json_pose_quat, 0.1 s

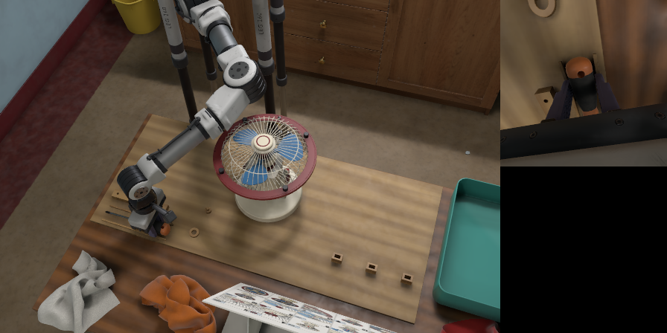R 816 -20 27, 0 0 -100, 99 -16 0, 34. Base. Camera 1413 462 1297, -54 -17 -83, -19 98 -8
{"arm": {"position": [0.816, -0.020, 0.027], "rotation": [0.001, -0.763, -0.647, 0.000], "gripper": 0.034}, "base": [0.000, 0.000, 0.000]}

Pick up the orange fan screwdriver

{"arm": {"gripper": 0.000}}
